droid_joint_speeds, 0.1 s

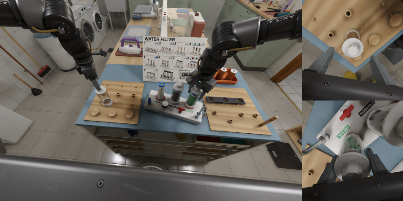R joints 117 22 -127 107 -58 17 -143, 513 -195 1023, 0 0 -100, 70 71 0, 57. L joints 121 40 -122 108 -72 19 94, 507 318 1071, 0 0 -100, -87 -50 0, 77. Torso joints 779. Camera 123 6 1466, 59 5 -80, 9 -100 0

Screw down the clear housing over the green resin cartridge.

[-0.05, 0.03, 0.07, 0.01, -0.06, -0.04, 0.59, 0.58, 0.01, 0.00, 0.00, 0.02, 0.00, 0.00, 0.01, 0.30, 0.000]
